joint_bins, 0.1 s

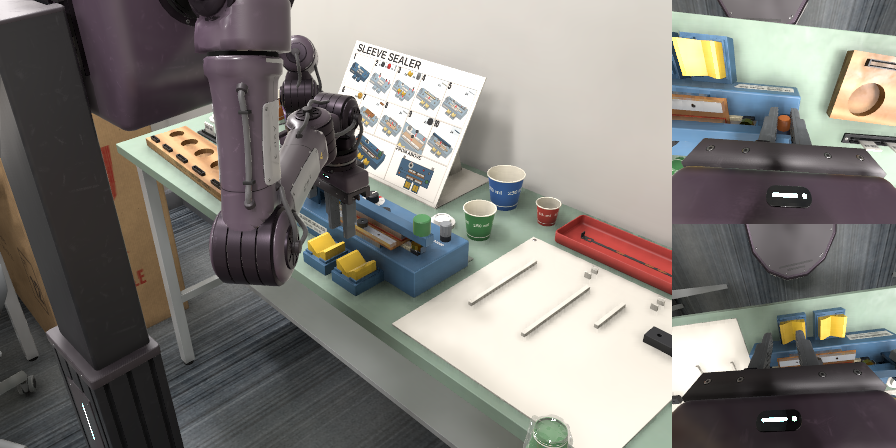R joints -16 14 -33 117 16 -96 25, 310 -97 146, 0 -1 -100, 10 99 -1, 33. L joints 54 32 -88 84 -68 -27 133, 422 133 89, -1 -1 -100, 5 100 -1, 17. Torso joints 947. Base. Camera -369 -870 779, 56 65 -52, 73 -68 -6

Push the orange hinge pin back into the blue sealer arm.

128 128 128 128 128 128 128 76 128 128 128 128 128 128 128 78 128 128 128 128
